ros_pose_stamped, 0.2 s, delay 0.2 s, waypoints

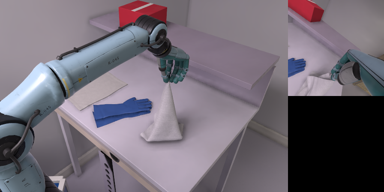R 575 350 307, 3 5 -100, 68 73 6, 0, tips 18 48 149, 25 63 150, 4 59 150, -15 57 145, -33 60 130. Camera 457 -380 788, 3 79 -61, 100 -4 0
pose: {position: {x: 0.5747, y: 0.3502, z: 0.3071}, orientation: {x: 0.367, y: 0.930, z: 0.028, w: 0.005}}
gripper: {position: 0.0000}
thumb: {thumb_x: 0.0184, thumb_y: 0.0477, thumb_z: 0.1489}
index: {index_x: 0.0254, index_y: 0.0630, index_z: 0.1501}
middle: {middle_x: 0.0044, middle_y: 0.0593, middle_z: 0.1503}
ring: {ring_x: -0.0153, ring_y: 0.0571, ring_z: 0.1450}
little: {little_x: -0.0333, little_y: 0.0596, little_z: 0.1300}

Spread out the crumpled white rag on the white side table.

pose: {position: {x: 0.5800, y: 0.2281, z: 0.1854}, orientation: {x: 0.383, y: 0.923, z: 0.024, w: 0.010}}
gripper: {position: 0.0008}
thumb: {thumb_x: 0.0191, thumb_y: 0.0654, thumb_z: 0.1434}
index: {index_x: 0.0243, index_y: 0.0528, index_z: 0.1469}
middle: {middle_x: 0.0054, middle_y: 0.0540, middle_z: 0.1472}
little: {little_x: -0.0332, little_y: 0.0604, little_z: 0.1300}
